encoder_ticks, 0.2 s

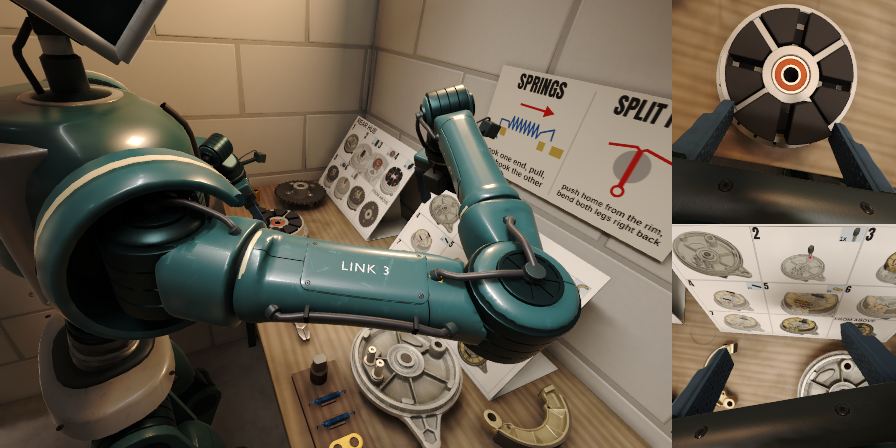R joints 89 49 -71 103 -107 93 51, 537 -229 1154, 42 0 -91, 0 -100 0, 102. L joints 23 64 -41 140 -135 81 47, 361 223 966, 41 -11 -90, -26 -96 0, 90. Torso joints 474. Base. Camera 10 -512 1454, 55 64 -54, 78 -62 7
3058,2605,1239,3223,834,3102,2627,102,2311,2777,1578,3643,507,2971,2583,90,474,0,0,2048

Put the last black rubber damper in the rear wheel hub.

3058,2605,1238,3222,834,3102,2627,102,2270,2795,1573,3658,441,2921,2603,78,474,0,0,2048
